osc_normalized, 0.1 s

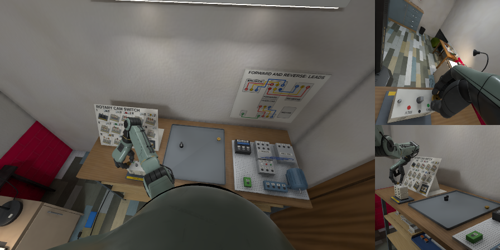R 397 427 109, 0 0 -100, -87 50 0, 14, tips 19 40 148, 30 72 150, 8 74 150, -13 51 67. Base. Camera 103 15 952, 60 13 -79, 21 -98 0

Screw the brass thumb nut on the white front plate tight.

[0.000, 0.000, 0.000, -0.001, 0.003, -0.032, 0.99, 0.000, 0.000, 0.000, 0.000, 0.000, 0.000, 0.000, 0.000, 0.000, 0.000, 0.000, 0.000, 0.000, 0.000, 0.000]
